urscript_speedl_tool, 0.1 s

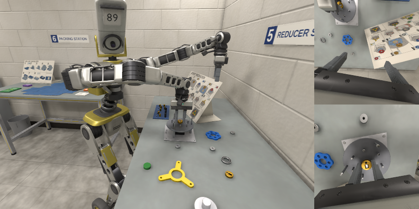R 130 397 743, 0 100 0, -100 0 3, 28. L 344 183 870, 0 100 0, 29 0 96, 110. Base. Camera 485, 0 38 93, 100 -1 0

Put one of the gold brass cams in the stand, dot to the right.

speedl(in_tool([0.000, 0.001, 0.040, 0.00, 0.00, 0.00]), a=5) # right
rq_move(211) # right
speedl(in_tool([0.000, 0.000, 0.000, 0.00, 0.00, 0.00]), a=5) # left
rq_move(0) # left
set_base([0.000, 0.000, 0.00])
